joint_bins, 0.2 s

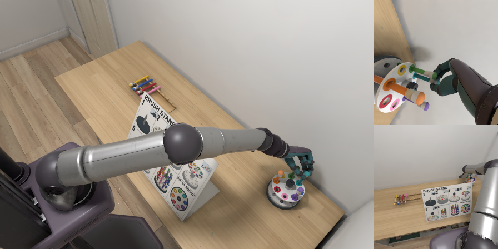R joints 37 71 27 57 67 -32 -146, 727 -404 981, -3 -80 -59, 100 1 -6, 10, tips 15 34 125, 24 59 125, 6 60 125, -10 43 56, -22 42 51. Torso joints 781. Base. Camera 114 -480 1836, 39 48 -79, 78 -63 0

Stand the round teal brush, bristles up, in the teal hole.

128 129 127 128 125 128 131 0 128 128 128 128 128 128 128 128 128 128 128 128 128 128 128 128 128 128 128
